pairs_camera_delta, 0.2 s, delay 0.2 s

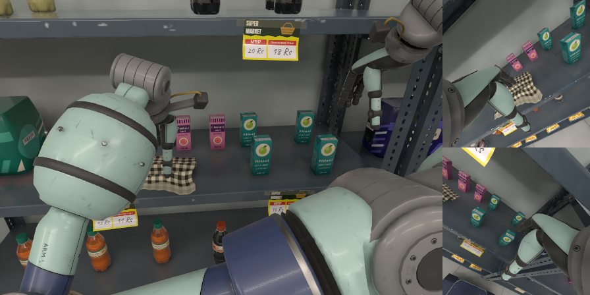R 273 -72 554, 0 88 48, -10 -47 88, 96, tips 15 -12 123, 21 106 124, 4 106 125, -13 107 122. L -108 16 576, -1 85 52, 11 52 -85, 96, tips 15 9 124, 21 -103 125, 4 -103 125, -12 -103 122. Camera 1231, 0 -88 -48

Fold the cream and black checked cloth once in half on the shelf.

R: position x=+0 y=+0 z=+0 | L: position x=-31 y=+4 z=+73 rotation rx=+6.6 ry=-0.5 rz=+0.8 grip=-17 thumb thumb_x=+0 thumb_y=-10 thumb_z=+1 index index_x=+0 index_y=+10 index_z=+0 middle middle_x=+0 middle_y=+9 middle_z=+0 ring ring_x=+0 ring_y=+9 ring_z=+0
